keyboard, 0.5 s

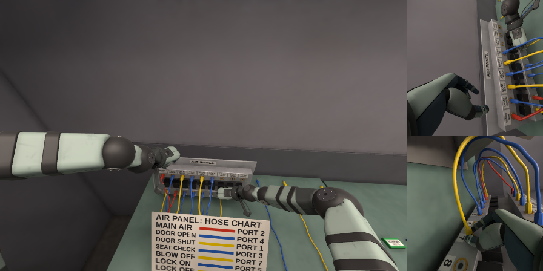R 93 701 415, -10 88 47, -99 -12 2, 1, tips 13 30 104, 13 50 105, 6 38 53, -9 36 47. L -131 397 371, -28 88 38, -71 8 -70, 17, tips 12 -19 105, 13 -60 105, 5 -36 62, -8 -34 55. Base. Camera 1596, 0 58 82, 100 0 0

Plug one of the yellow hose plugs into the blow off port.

R> a1 s5 x1
